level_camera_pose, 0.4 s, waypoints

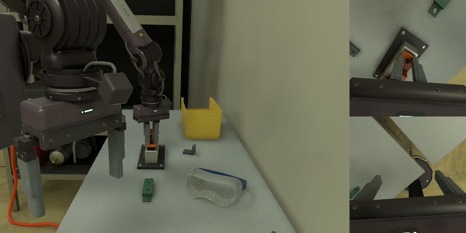R -120 205 347, 0 100 0, -62 0 -78, 110. L -70 371 922, 0 100 0, -86 0 -50, 17. Base. Camera 460, 1 30 95, 100 -2 0
R470551337500600500438500422110 L482593480500600500414500450017 B500500500

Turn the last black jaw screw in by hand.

L483592480500600500448500415017
